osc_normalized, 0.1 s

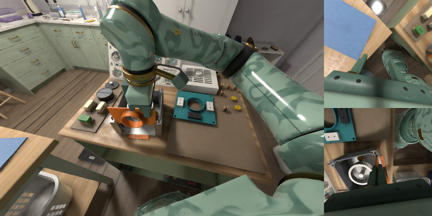R 388 -39 1008, 0 0 -100, -94 35 0, 3. L 399 401 1072, 0 0 -100, 0 -100 0, 60. Base. Head -17 50. Camera 183 -22 1267, 61 -19 -77, -29 -96 0

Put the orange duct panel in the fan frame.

[-0.005, -0.003, -0.017, 0.000, 0.000, 0.000, 1.00, 0.000, 0.000, 0.000, 0.000, 0.000, 0.000, -0.09, 0.000, 0.000, 0.000, 0.000, 0.000]
